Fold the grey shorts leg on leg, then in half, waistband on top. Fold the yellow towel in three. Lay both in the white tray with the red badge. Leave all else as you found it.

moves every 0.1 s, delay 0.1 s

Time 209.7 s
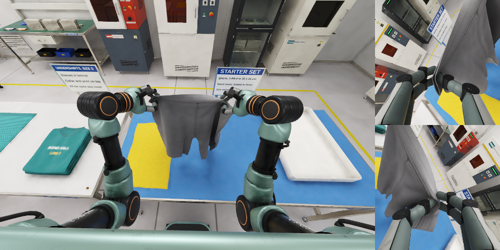C552 R536596354465554576543437565000t500490643i512505643m488506644e551627262 L467595356541554574538563432000t500505642i512492645m488493645e446627266 E501551

B494497500
B487492500
B479487499
R504497493501500500500 B470482499
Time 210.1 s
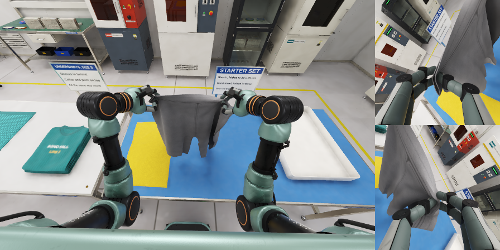C552 R536596354465554576542437565000t500490643i512505643m488506644e552627259 L468595355541554573538563432000t500505642i512492645m488493645e448627263 E501551

B463478499
B456473500
B452470499
B447468499
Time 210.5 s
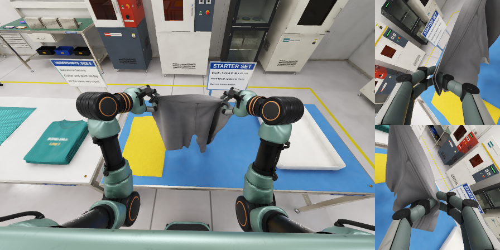C552 R536595354465554577542436564000t500490643i512505643m488506644e551627261 L467594355541554574538563433000t500505642i512492645m488493645e447627265 E501551

B444467499
B442465499
B442464499
B441464499
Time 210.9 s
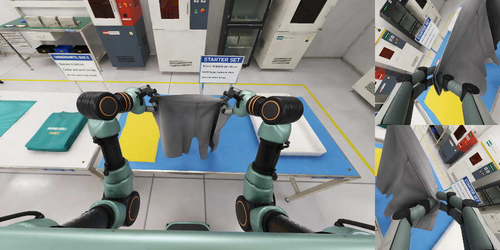C552 R536595354464554577542436564000t500490643i512505643m488506644e551627261 L467595356541554574538563432000t500505642i512492645m488493645e447627265 E501551

B443466499
B446468499
B451470499
B457474499
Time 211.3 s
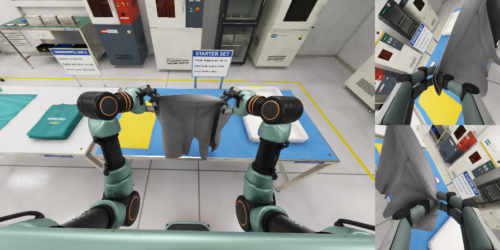C552 R535595355464553577543436564000t500490643i512505643m488506644e550627263 L467594356540554574538563433000t500505642i512492645m488493645e446627267 E501551

B462477499
B468481499
B477486500
B485491500
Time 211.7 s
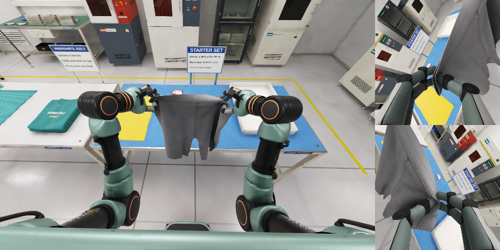C552 R535595355464553577543436564000t500490643i512505643m488506644e550627263 L467594357540554574538563433000t500505642i512492645m488493645e446627267 E501551

B493496500
hold
hold
hold
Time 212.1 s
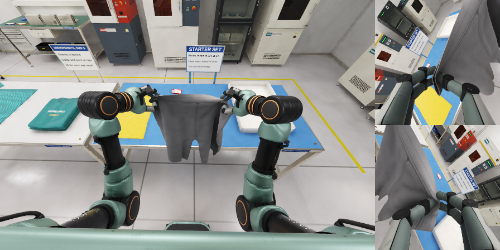C552 R536596355464554576542436564000t500490643i512505643m488506644e551627262 L467595356540554574538563432000t500505642i512492645m488493645e446627266 E501551

hold
hold
hold
hold
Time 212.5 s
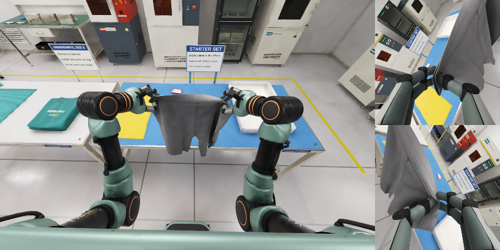C552 R536595354464554577543436564000t500490643i512505643m488506644e550627262 L467594356541554574538563433000t500505642i512492645m488493645e446627266 E501551

hold
hold
R500499499 L500499499
hold
